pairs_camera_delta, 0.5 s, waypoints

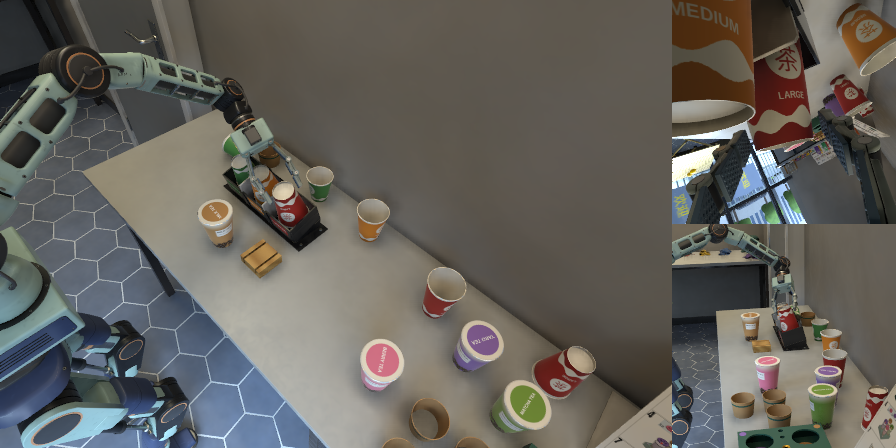R -141 -92 1016, 50 86 5, 85 -51 16, 76. Base. Camera 915, 6 -63 -78

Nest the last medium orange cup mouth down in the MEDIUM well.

position x=-3 y=-30 z=-42 rotation rx=+13.0 ry=+2.8 rz=+4.7 | base forward=+0 left=+0 turn_left=+0.0
